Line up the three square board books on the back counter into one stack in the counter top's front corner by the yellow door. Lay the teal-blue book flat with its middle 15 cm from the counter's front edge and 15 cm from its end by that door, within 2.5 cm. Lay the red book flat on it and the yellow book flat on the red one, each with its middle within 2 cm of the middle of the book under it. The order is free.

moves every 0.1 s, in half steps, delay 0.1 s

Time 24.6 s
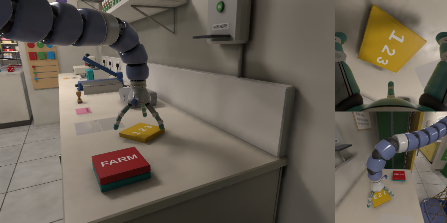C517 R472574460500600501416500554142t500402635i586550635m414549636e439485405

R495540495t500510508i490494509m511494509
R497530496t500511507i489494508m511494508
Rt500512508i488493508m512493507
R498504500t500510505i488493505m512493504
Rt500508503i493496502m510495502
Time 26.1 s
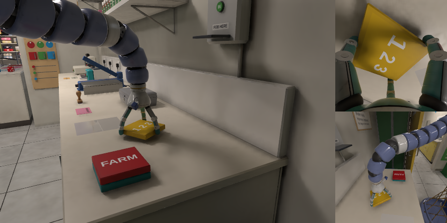C517 R472573460501600501415500553142t500421647i571539646m431538646e439485404

hold
R497488496
Ri446474502
hold
hold
hold
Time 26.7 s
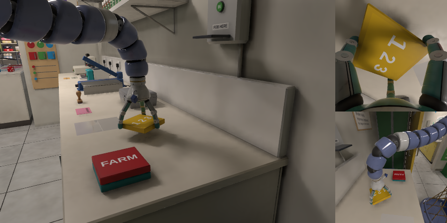C517 R472571460501600500415500553142t500421647i571539646m431538646e439484403

R495494485500502500500
R495490468500506500500
R494486452500510500500e469548459
R491486435500514500500i446475502m556473499e467542451
R491482422500518500500e462532446
R490480415500520500500e458520444
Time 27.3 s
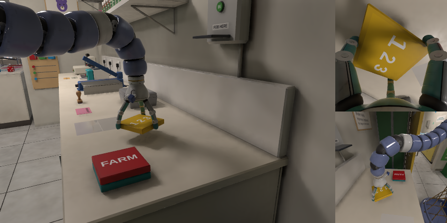C517 R471568452501600501418500558142t500421647i571539646m431538646e432493395

R490480415498520500500
R492484416498520500500
R492488416498518500500i445476502m557474499
R491492410498520500500
R489496400498522500500e433524477
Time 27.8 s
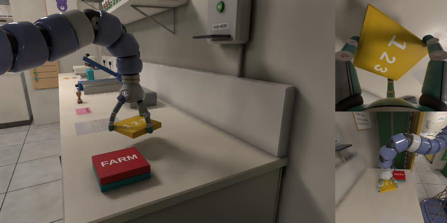C517 R470565435501600501427500568142t500422647i571540646m431538646e420498388

R485500389496524501500
R484500379496526501500
R485500375496528501500
R485502377496526501500e447506476
R487502385496526501500e458500479
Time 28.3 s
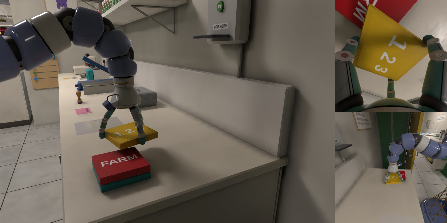C517 R468565412501600502440499580142t500422647i571539646m431538646e407503383

R489502398496522501500
R488508415496518501500
R493512432496514501500
R492520451496510501500t500531504i445477502m558475499
R495524470
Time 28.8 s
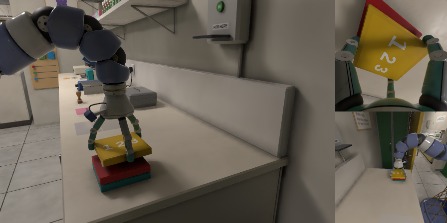C517 R466567393501600501452499588142t500423647i571540646m431538646e402504379

R495522485498504498500
R497514494
hold
hold
Rt500530504i444478502m558476499
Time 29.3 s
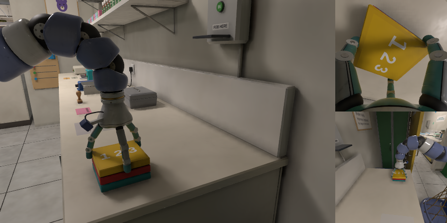C517 R466570391501600500454500589142t500423647i571540646m431538646e401507378

hold
R498498500t500526505i451476504m551475502
R498500500t500512503i477491506m524490505
R498502500t500499500i500500501m500500501
Rt500498500i502502500m498502500
Rt500496499i503502499m497502499
R498490500t500488494i508506494m492506494
R498476500t500480487i514510487m485511487
R516460497t500485490i511508489m487509489
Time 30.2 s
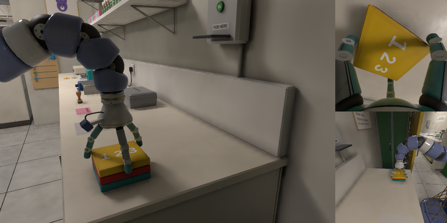C517 R466569391501600500454500589142t500408641i581546640m421545641e401506379

R539454491t500493495i505504495m493505494e545464502
R571458486m499501499e576462491
R598466479i500500501e602466477
R613470475
R619470474
